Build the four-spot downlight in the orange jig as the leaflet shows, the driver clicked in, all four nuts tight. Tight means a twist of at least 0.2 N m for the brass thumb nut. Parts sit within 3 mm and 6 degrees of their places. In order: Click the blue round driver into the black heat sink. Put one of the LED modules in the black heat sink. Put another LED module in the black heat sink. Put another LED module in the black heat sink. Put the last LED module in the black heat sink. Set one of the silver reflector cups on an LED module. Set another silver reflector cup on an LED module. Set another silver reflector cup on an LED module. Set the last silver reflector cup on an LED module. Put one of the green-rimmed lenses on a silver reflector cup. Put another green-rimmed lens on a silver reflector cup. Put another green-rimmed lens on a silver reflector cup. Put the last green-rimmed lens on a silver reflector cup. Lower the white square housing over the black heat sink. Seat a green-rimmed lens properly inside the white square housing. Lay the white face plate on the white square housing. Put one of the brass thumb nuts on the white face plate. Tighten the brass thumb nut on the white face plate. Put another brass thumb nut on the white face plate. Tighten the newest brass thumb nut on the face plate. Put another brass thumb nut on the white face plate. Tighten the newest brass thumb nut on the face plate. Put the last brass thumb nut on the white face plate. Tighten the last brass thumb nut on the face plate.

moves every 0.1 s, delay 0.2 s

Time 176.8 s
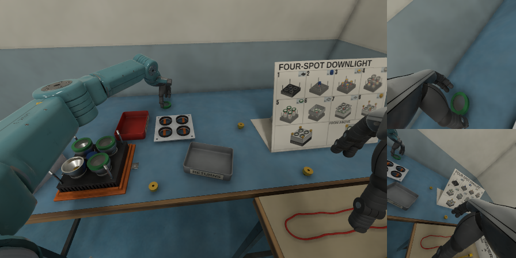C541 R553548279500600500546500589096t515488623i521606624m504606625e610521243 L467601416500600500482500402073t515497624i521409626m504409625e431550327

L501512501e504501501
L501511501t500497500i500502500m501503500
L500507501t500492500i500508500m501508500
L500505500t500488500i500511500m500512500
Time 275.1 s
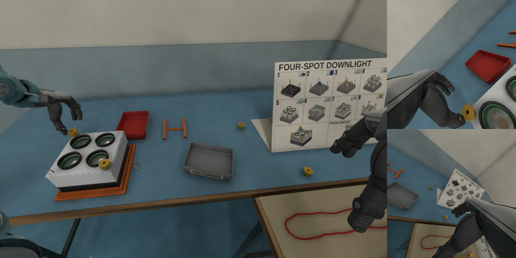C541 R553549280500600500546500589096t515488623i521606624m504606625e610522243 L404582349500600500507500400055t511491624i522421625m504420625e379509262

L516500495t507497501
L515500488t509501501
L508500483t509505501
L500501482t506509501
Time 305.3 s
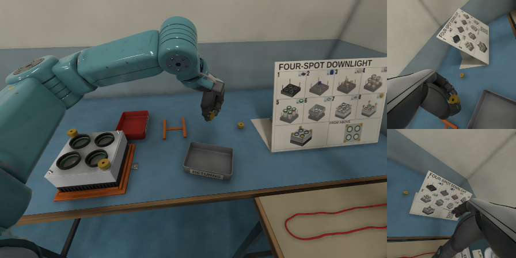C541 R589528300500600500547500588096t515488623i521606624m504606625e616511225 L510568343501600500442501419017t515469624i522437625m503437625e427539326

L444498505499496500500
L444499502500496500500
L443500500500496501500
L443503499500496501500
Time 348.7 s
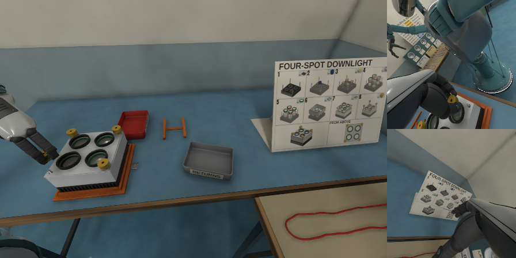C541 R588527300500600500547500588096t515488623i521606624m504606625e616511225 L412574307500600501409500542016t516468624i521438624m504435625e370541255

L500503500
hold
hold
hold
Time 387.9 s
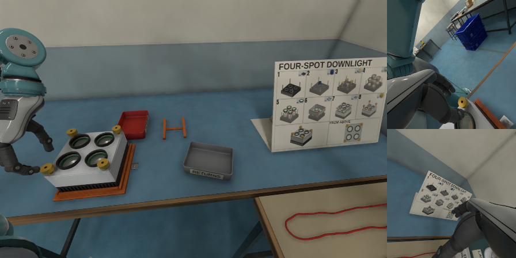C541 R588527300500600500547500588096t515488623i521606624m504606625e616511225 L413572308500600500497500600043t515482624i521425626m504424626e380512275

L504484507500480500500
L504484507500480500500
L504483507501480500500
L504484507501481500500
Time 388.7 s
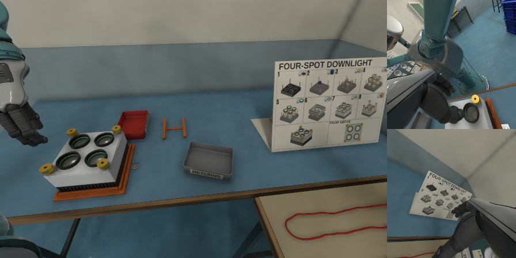C541 R588527300500600500547500588096t515488623i521606624m504606625e616511225 L416557314500600500439500579043t515482624i521425626m504424626e382506270

L505486509500481500500
L505487509500483500500e501497495
L505490508500485500500e498504498
L504496507500489500500e495508499
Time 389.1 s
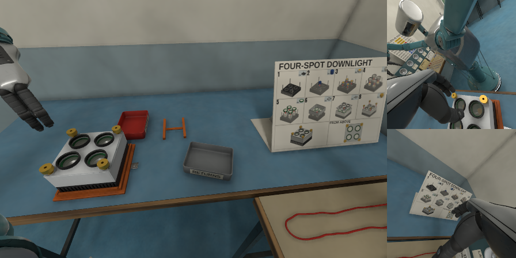C541 R588527300500600500547500588096t515488623i521606624m504606625e616511225 L418552317500600500421500561043t515482624i521425626m504424626e383503268

L503502505500494500500e495508501
hold
L500501500500499500500
L500500500
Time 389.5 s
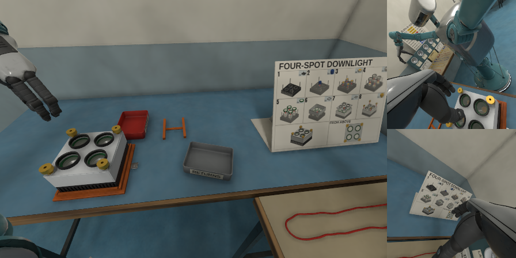C541 R588527300500600500547500588096t515488623i521606624m504606625e616511225 L420550320499600500412500547043t515482624i521425626m504424626e381506269

hold
hold
hold
hold
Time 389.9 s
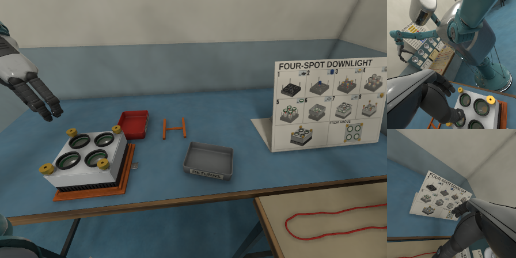C541 R588527300500600500547500588096t515488623i521606624m504606625e616511225 L420550320499600500411500546043t515482624i521425626m504424626e381506268

hold
hold
hold
hold
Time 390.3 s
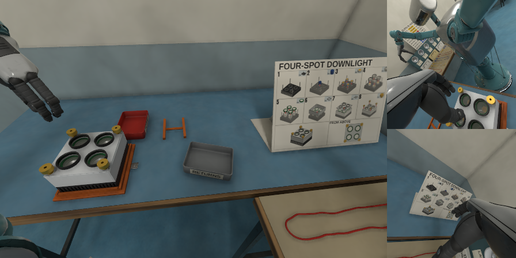C541 R588527300500600500547500588096t515488623i521606624m504606625e616511225 L420550320499600500411500546043t515482624i521425626m504424626e381506268

hold
hold
hold
hold
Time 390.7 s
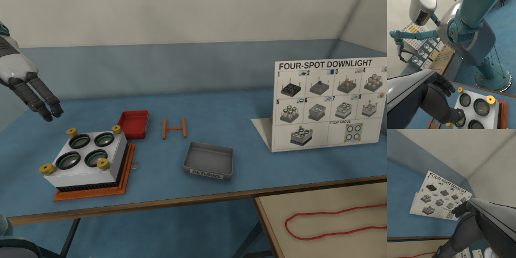C541 R588527300500600500547500588096t515488623i521606624m504606625e616511225 L420550320499600500411500546043t515482624i521425626m504424626e381506268

done
